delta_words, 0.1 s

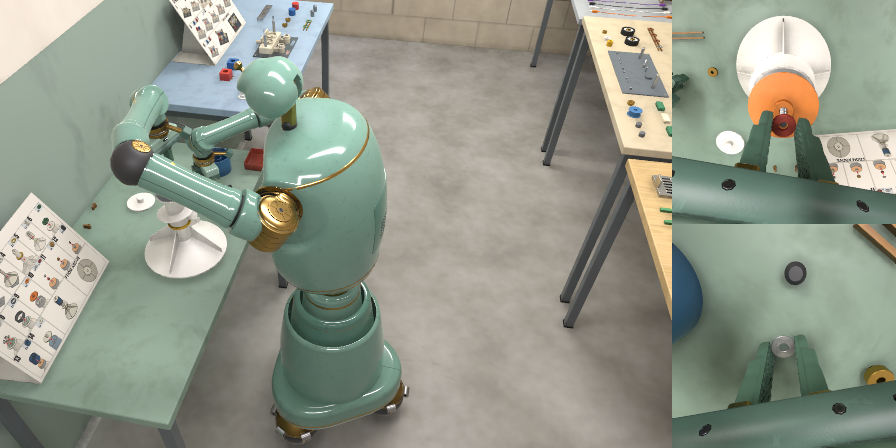R -433 1260 1512, 0 100 0, 57 0 -82, 22. L -460 949 1222, 0 100 0, -42 0 -91, 23. Base. Camera 1992, 0 69 73, 100 0 0

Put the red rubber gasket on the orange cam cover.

R down 1 tipaway 0 close 6 L left 1 down 3 tipaway 0 close 6 B500500500
